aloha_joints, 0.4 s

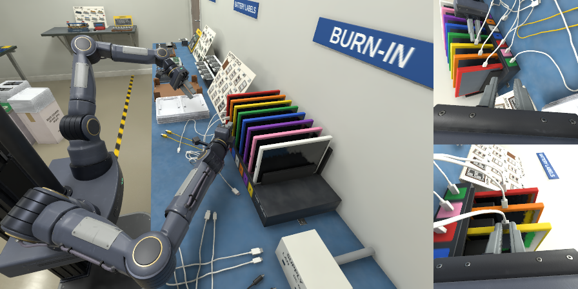R joints 31 79 75 87 -43 2 44, 654 52 145, 57 82 0, -1 0 100, 11. L joints 69 27 65 87 8 54 16, 536 292 188, 50 -65 -58, -36 45 -82, 26. Torso joints 400. Base. Camera 432 -585 607, 20 74 -64, 97 -24 1
[1.202, 0.469, 1.134, 1.524, 0.135, 0.940, 0.286, 0.24, 0.542, 1.372, 1.301, 1.515, -0.756, 0.038, 0.760, 0.10, 0.400, 0.000, 0.000, 0.000]

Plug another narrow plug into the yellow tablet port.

[1.198, 0.472, 1.132, 1.521, 0.133, 0.940, 0.288, 0.24, 0.529, 1.376, 1.297, 1.488, -0.756, 0.036, 0.759, 0.07, 0.400, 0.000, 0.000, 0.000]
